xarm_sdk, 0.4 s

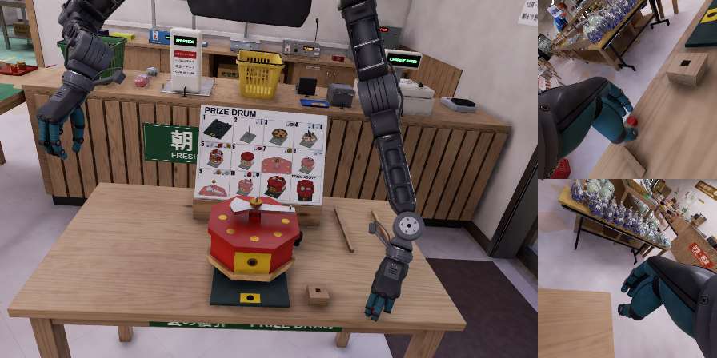R 387 -342 1142, 0 0 -100, 92 -38 0, 22, tips 15 29 124, 24 66 126, 7 65 125, -10 41 66. L 427 416 822, 0 0 -100, -92 39 0, 31, tips 15 -23 124, 24 -70 125, 6 -70 125, -10 -40 66. Base. Camera 1110 122 1516, -88 -1 -47, -7 99 10
right.set_servo_cartesian([386.7, -341.7, 1142.0, 179.9, -0.1, 67.6])
right.set_gripper_position(194)
right.move_thumb(15.1, 28.6, 124.2)
right.move_index(23.6, 65.7, 125.7)
right.move_middle(6.7, 65.4, 125.2)
right.move_ring(-9.9, 40.5, 65.7)
left.set_servo_cartesian([427.4, 416.3, 822.1, 180.0, -0.1, -112.9])
left.set_gripper_position(277)
left.move_thumb(15.3, -23.3, 123.9)
left.move_index(23.6, -69.5, 125.2)
left.move_middle(6.1, -69.8, 125.0)
left.move_ring(-9.9, -40.2, 65.7)
base.move(0.0, 0.0, 0.0)

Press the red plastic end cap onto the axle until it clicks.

right.set_servo_cartesian([386.6, -341.5, 1141.9, 180.0, -0.1, 67.6])
right.move_thumb(15.1, 28.7, 124.2)
right.move_index(23.6, 65.8, 125.7)
right.move_middle(6.7, 65.4, 125.1)
right.move_ring(-9.9, 39.7, 65.3)
left.set_servo_cartesian([427.4, 415.3, 814.7, 179.9, 0.1, -112.9])
left.set_gripper_position(264)
left.move_thumb(15.4, -25.3, 123.9)
left.move_index(23.6, -67.6, 125.2)
left.move_middle(6.1, -67.8, 125.0)
